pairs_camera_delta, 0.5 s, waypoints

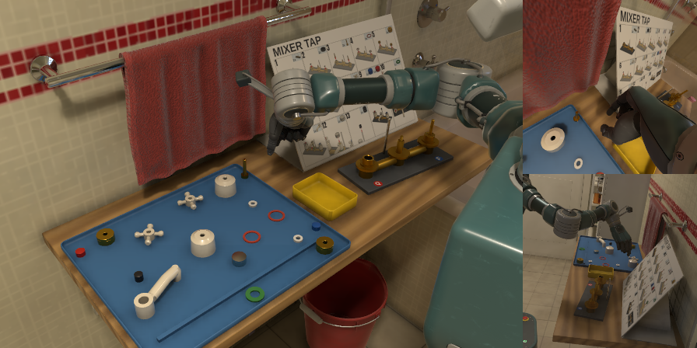R 28 -62 1107, -28 72 64, 39 -53 76, 10, tips 15 29 124, 15 65 126, 6 44 74, -10 40 66, -21 39 59. Base. Camera 698, 1 -82 -57

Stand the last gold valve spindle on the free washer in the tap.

position x=-54 y=+19 z=+55 rotation rx=+0.3 ry=+0.3 rz=+1.3 grip=-1 thumb thumb_x=+0 thumb_y=+0 thumb_z=+0 index index_x=+0 index_y=+0 index_z=+0 middle middle_x=+0 middle_y=-1 middle_z=-1 ring ring_x=+0 ring_y=+0 ring_z=+0 little little_x=+0 little_y=+0 little_z=+0 | base forward=+0 left=+0 turn_left=+0.0
